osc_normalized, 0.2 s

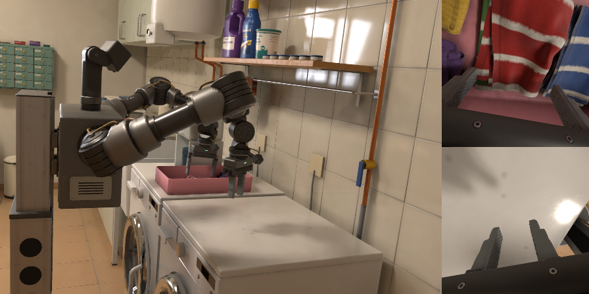R 504 -168 973, 0 0 -100, -82 -58 0, 41. L 553 362 905, -10 0 -100, -100 -1 10, 107. Base. Camera -46 -1429 1375, 35 92 -18, 94 -34 8

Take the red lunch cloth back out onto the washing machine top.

[0.000, 0.000, 0.000, 0.000, 0.000, 0.000, 0.26, -0.010, -0.023, 0.039, 0.000, 0.000, 0.000, -0.77, 0.000, 0.000, 0.000]
